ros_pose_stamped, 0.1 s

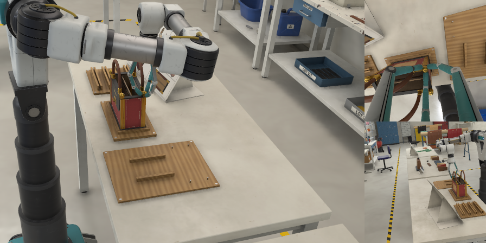R 397 29 158, 0 7 -100, -76 -65 -4, 15, tips 0 -15 198, 13 5 199, -11 8 200. Base. Camera -138 -1256 909, 41 75 -53, 90 -43 8
pose: {position: {x: 0.3966, y: 0.0286, z: 0.1584}, orientation: {x: -0.907, y: 0.419, z: 0.017, w: 0.031}}
gripper: {position: 0.0153}
thumb: {thumb_x: 0.0000, thumb_y: -0.0150, thumb_z: 0.1981}
index: {index_x: 0.0127, index_y: 0.0052, index_z: 0.1994}
middle: {middle_x: -0.0107, middle_y: 0.0079, middle_z: 0.1998}
base: {forward: 0.0000, left: 0.0000, turn_left: 0.000}

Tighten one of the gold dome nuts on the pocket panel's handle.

pose: {position: {x: 0.3966, y: 0.0285, z: 0.1590}, orientation: {x: -0.907, y: 0.419, z: 0.017, w: 0.031}}
gripper: {position: 0.0187}
thumb: {thumb_x: 0.0000, thumb_y: -0.0176, thumb_z: 0.1981}
index: {index_x: 0.0135, index_y: 0.0074, index_z: 0.1984}
middle: {middle_x: -0.0129, middle_y: 0.0091, middle_z: 0.1986}
base: {forward: 0.0000, left: -0.0001, turn_left: 0.000}
